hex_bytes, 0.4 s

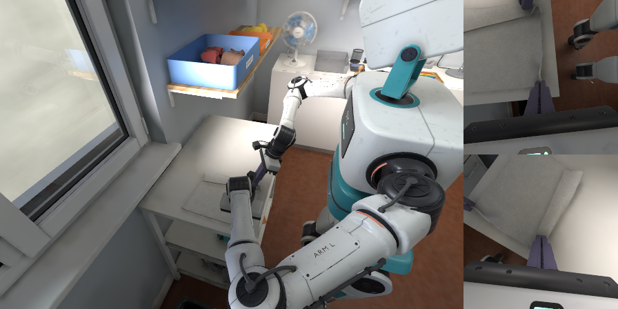R 78 731 648, -38 93 -2, -6 0 100, 3. L 25 729 455, 6 98 20, 96 0 -29, 3. Base. Camera 1545, -2 66 75, 100 2 0

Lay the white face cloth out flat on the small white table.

8188167E9800800800C4F800800800800800800FFF800800800
